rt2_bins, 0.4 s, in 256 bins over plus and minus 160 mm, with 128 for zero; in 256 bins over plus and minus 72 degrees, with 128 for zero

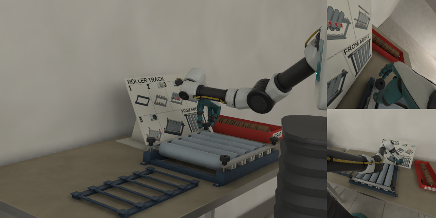R 428 -617 88, 0 0 -100, -53 -85 0, 47, tips 15 16 125, 24 78 125, 7 78 125, -10 40 65, -21 39 60. Base. Camera 219 1361 532, 19 -96 -19, -98 -20 5

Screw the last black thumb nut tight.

0 127 128 129 128 128 183 129 128 128 128 128 128 128 128 128 128 128 128 128 128 128 128 128 128 128
